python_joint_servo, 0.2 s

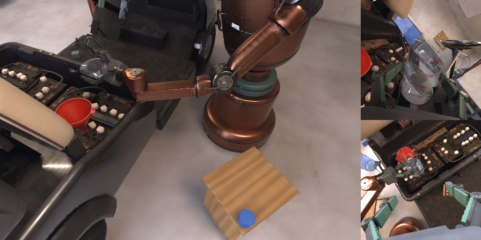R joints 75 47 -24 87 -116 102 15, 723 -156 632, 38 18 -91, 43 -90 0, 138. L joints 53 9 -12 49 -78 34 -54, 871 -61 469, 62 -78 -10, -62 -56 54, 114. Torso joints 229. Camera 801 853 1091, -23 -59 -78, -93 36 0
right.servo_j([1.308, 0.823, -0.416, 1.526, -2.020, 1.774, 0.255])
right.gripper.move(0.138)
left.servo_j([0.921, 0.152, -0.203, 0.854, -1.357, 0.595, -0.944])
left.gripper.move(0.114)
torso.move(0.229)

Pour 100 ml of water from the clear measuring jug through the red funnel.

right.servo_j([1.308, 0.823, -0.416, 1.528, -2.020, 1.774, 0.256])
left.servo_j([0.953, 0.158, -0.188, 0.794, -1.327, 0.597, -0.847])
left.gripper.move(0.100)
